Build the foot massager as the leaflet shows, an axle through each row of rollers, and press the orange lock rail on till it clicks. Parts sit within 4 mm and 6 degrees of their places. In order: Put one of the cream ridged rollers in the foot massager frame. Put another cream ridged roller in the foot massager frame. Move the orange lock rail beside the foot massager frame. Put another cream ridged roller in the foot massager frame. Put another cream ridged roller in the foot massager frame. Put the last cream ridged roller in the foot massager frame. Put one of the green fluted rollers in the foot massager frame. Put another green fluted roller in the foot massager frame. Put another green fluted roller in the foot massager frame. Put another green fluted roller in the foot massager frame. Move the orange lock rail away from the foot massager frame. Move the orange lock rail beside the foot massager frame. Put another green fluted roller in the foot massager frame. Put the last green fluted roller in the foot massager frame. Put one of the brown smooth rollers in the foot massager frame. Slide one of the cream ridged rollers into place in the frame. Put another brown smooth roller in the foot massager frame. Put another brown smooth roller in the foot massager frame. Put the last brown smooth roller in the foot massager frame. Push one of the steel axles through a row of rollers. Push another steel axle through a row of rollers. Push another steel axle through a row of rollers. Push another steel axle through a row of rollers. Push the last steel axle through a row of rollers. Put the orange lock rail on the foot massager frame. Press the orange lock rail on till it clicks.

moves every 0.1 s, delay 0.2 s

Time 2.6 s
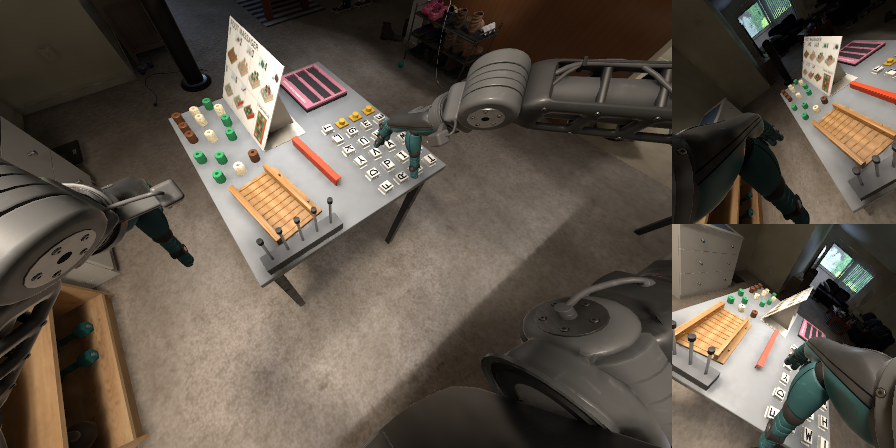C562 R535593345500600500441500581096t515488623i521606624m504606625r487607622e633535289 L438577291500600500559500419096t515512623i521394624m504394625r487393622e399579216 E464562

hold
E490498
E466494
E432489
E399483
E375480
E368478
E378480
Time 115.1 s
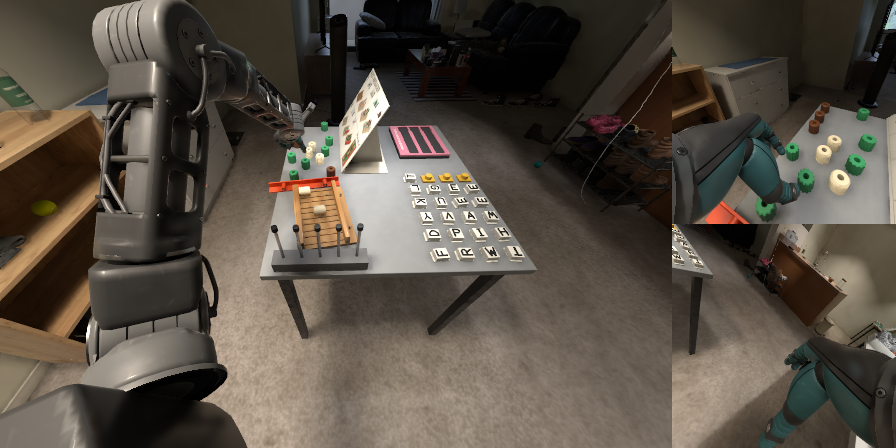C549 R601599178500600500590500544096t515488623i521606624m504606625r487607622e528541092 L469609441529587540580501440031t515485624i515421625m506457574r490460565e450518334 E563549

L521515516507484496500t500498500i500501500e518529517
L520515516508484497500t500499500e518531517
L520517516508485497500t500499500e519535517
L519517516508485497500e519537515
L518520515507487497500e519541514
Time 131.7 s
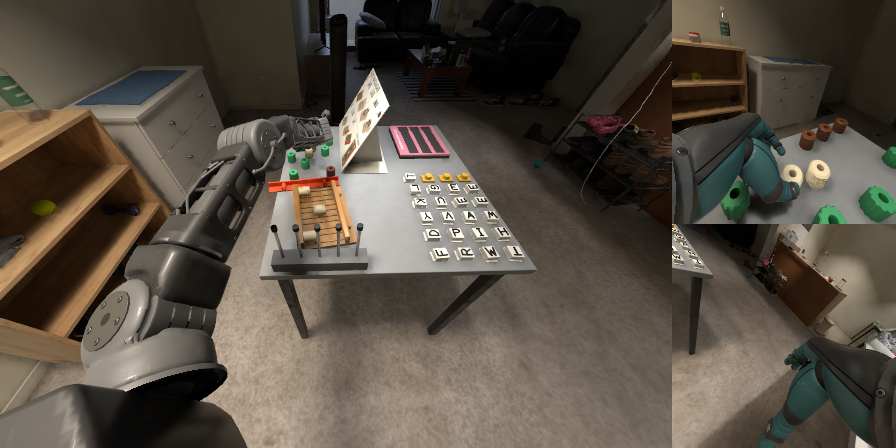C549 R601598178500600500590500544096t515488623i521606624m504606625r487607622e528541092 L473624469515576563597500477028t515483624i515423625m506457574r490460566e460559352 E563549

Lt500495500i500504500
hold
Li500504500
Lt500496500i500504500
Li500504500
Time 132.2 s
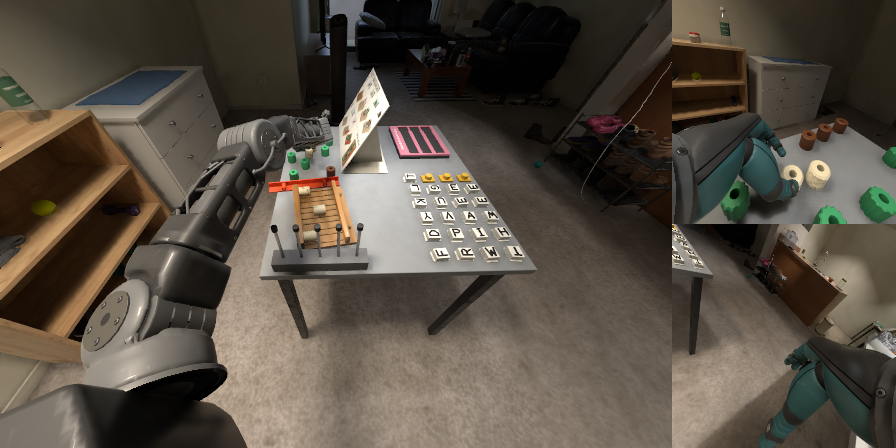C549 R601598178500600500590500544096t515488623i521606624m504606625r487607622e528541092 L473624469515577563597500477023t515479624i515426625m506457574r490460566e460559352 E563549

Lt500497500i500504500
Lt500497500i500504500
Lt500496500i500504500
Li500504500
Lt500496500i500504500
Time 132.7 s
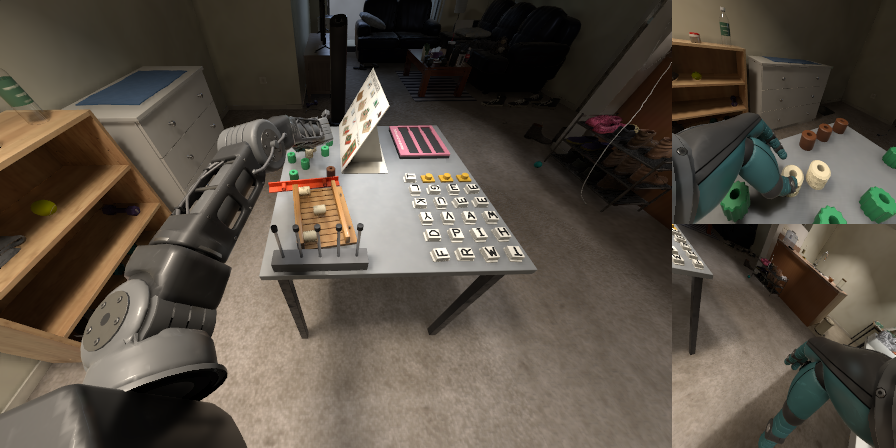C549 R601598178500600500590500544096t515488623i521606624m504606625r487607622e528541092 L473624469515577563597500477015t515474624i515432625m506457574r490460566e460559352 E563549

Lt500496500i500504500
Li500504500
Lt499496500i500504500
Lt499496500i500504500
Li500504500
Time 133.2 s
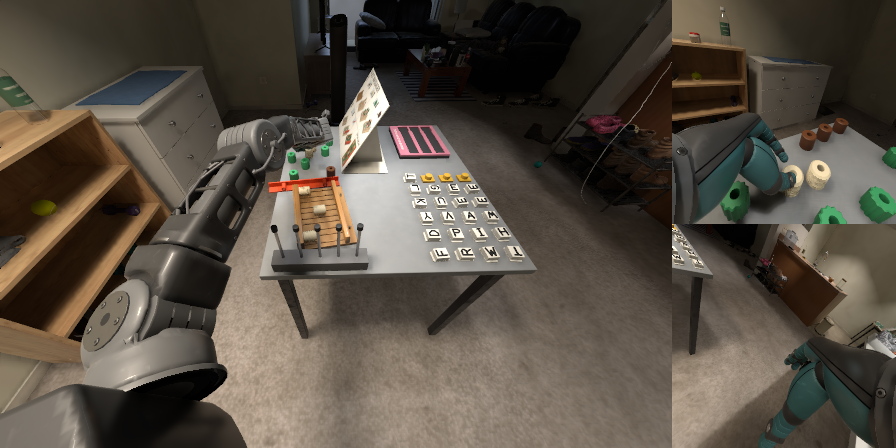C549 R601598178500600500590500544096t515488623i521606624m504606625r487607622e528541092 L473624469515577563597500477008t516469624i516437625m506457574r490460566e460559352 E563549

Lt500496500i500504500
Lt500496500i500505500
Lt500496500i500505500
Lt500496500i501505500
Lt500496500i501505500
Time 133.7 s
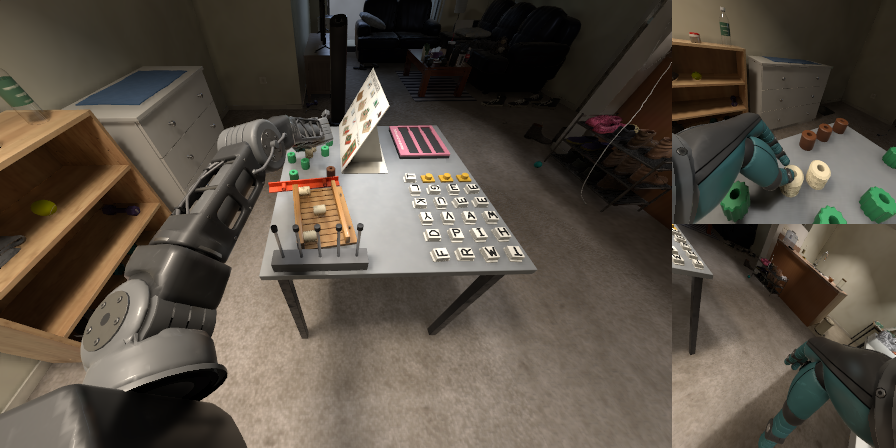C549 R601598178500600500590500544096t515488623i521606624m504606625r487607622e528541092 L473624469515577563597500477000t515463624i516444626m506457574r490460566e460559352 E563549

Lt500496500
Lt500499499
Lt501494498i501508498m500500499r500500499
Lt501488496i502513495m500500497r500500497
Lt501484495i502516494
L500500499m500500497
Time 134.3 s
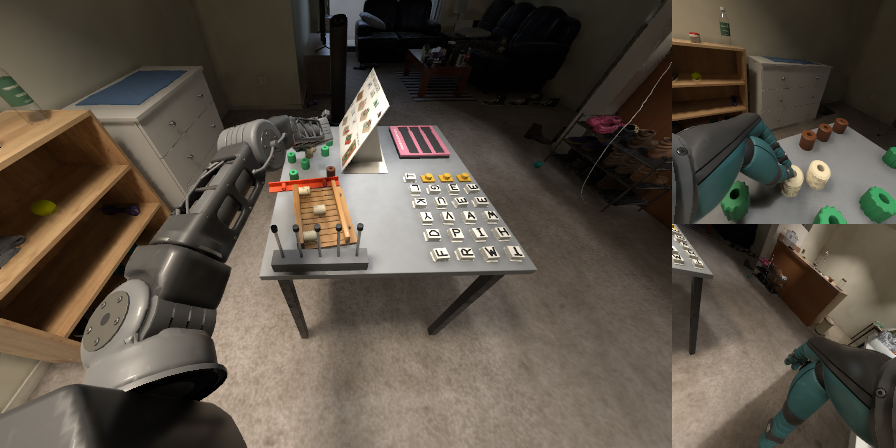C549 R601598178500600500590500544096t515488623i521606624m504606625r487607622e528541092 L473624469515577563597500477000t515460624i517448626m506457574r490460566e460559352 E563549

L499496493500502500500t502490496i502510496m500500499
L498492485499505500500t501498499i500500499m500500502r500500502
L496488475499508500500t501510500i498486501m500500504r500500503e479453490
L493486468499510500500t500505500i499493500e476448485
L491482463498511501500t501516500i499484500e473447481
